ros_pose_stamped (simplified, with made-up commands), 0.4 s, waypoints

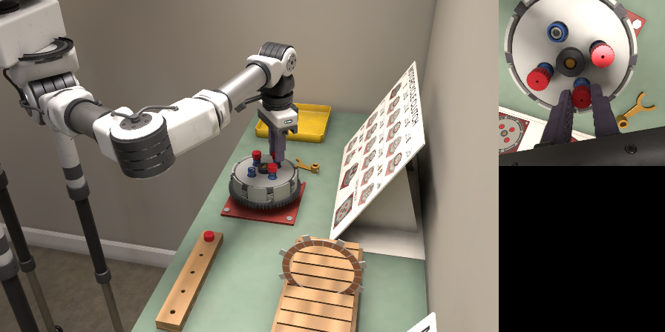R 698 132 119, 0 0 -100, -60 80 0, 20. Base. Camera 895 -813 685, -23 82 -53, 97 25 -3
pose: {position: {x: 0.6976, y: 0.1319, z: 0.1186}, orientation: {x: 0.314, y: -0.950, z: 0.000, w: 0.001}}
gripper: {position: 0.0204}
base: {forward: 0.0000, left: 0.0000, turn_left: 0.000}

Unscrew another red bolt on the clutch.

pose: {position: {x: 0.6976, y: 0.1319, z: 0.1186}, orientation: {x: 0.403, y: -0.915, z: 0.000, w: 0.001}}
gripper: {position: 0.0344}
